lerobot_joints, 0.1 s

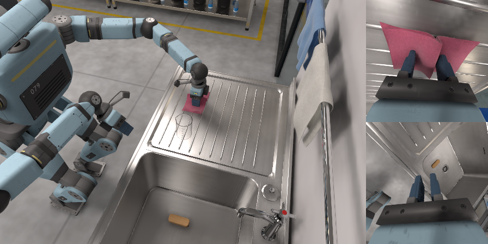R joints 99 39 -94 123 -120 78 23, 557 -119 1035, 61 11 -79, 74 -45 50, 17. L joints 85 30 -88 69 86 -88 38, 746 238 910, 0 0 -100, 2 100 0, 48. Torso joints 219. Camera 944 -663 1831, -19 62 -76, 96 29 0
{"right_j1.pos": 99.2, "right_j2.pos": 38.8, "right_j3.pos": -94.3, "right_j4.pos": 122.5, "right_j5.pos": -120.2, "right_j6.pos": 77.5, "right_j7.pos": 23.1, "right_grip.pos": 18, "left_j1.pos": 84.5, "left_j2.pos": 29.6, "left_j3.pos": -87.8, "left_j4.pos": 68.8, "left_j5.pos": 85.7, "left_j6.pos": -87.6, "left_j7.pos": 38.0, "left_grip.pos": 51, "t1.pos": 218.9}

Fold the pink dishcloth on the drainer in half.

{"right_j1.pos": 99.2, "right_j2.pos": 38.8, "right_j3.pos": -94.3, "right_j4.pos": 122.5, "right_j5.pos": -120.2, "right_j6.pos": 77.5, "right_j7.pos": 23.1, "right_grip.pos": 18, "left_j1.pos": 84.4, "left_j2.pos": 29.8, "left_j3.pos": -87.8, "left_j4.pos": 69.1, "left_j5.pos": 85.6, "left_j6.pos": -87.5, "left_j7.pos": 38.2, "left_grip.pos": 41, "t1.pos": 218.8}
